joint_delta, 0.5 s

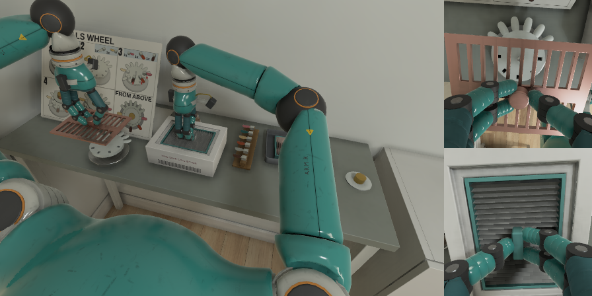R joints 148 27 -80 73 111 -97 -104, 496 98 878, 0 -3 -100, -100 -4 0, 6, tips 0 -12 145, 12 11 146, -12 11 146. L joints 152 104 -77 119 -57 112 -34, 386 323 947, -1 0 -100, 4 -100 0, 11, tips 0 18 145, 12 -9 146, -12 -11 146. Torso joints 241. Base. Camera -19 -130 1326, 73 17 -67, 28 -96 6

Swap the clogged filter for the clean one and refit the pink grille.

R486501497513489511506494t500520490i500483492m500484493 L500499500500500500500489t500480491i500514493m500520490 B500500500
